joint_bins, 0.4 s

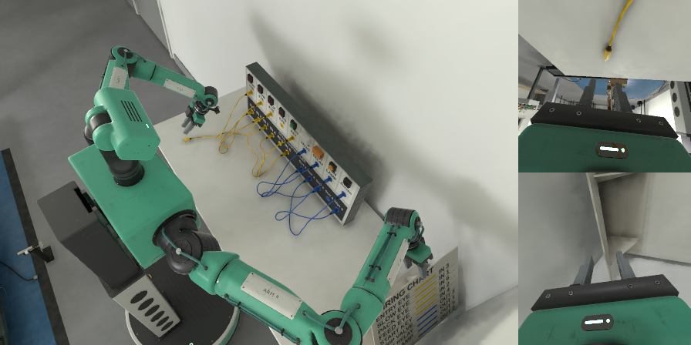R joints 119 74 -122 93 66 -88 23, 570 -652 1094, 11 -51 -85, 11 86 -50, 44. L joints 89 58 -119 98 -83 98 17, 427 436 889, -60 25 -76, -38 -93 0, 34. Torso joints 691. Base. Camera -26 -627 2127, 37 43 -82, 77 -64 0

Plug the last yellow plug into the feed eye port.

128 128 128 128 128 128 128 101 111 119 126 115 120 114 119 67 128 128 128 128
